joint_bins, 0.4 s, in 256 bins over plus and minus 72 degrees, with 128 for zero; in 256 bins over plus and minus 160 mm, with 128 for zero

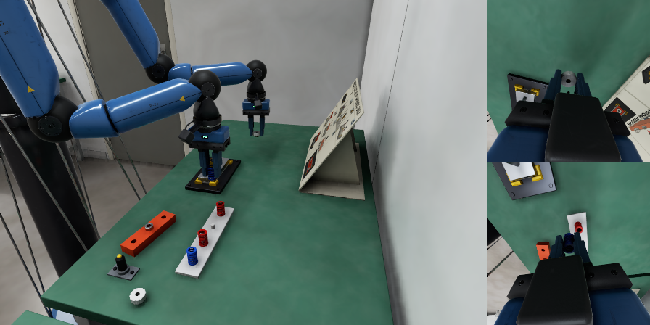R joints -23 1 102 0 -103 -55, 413 -78 128, 0 -1 -100, 98 -22 0, 22. L joints 10 15 78 0 -92 75, 521 295 90, 1 0 -100, 100 -9 1, 29. Torso joints 815. Base. Camera 556 -762 512, -7 88 -46, 100 7 -3

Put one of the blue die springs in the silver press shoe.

112 135 123 128 126 144 0 134 128 134 128 123 150 0 128 128 128 128
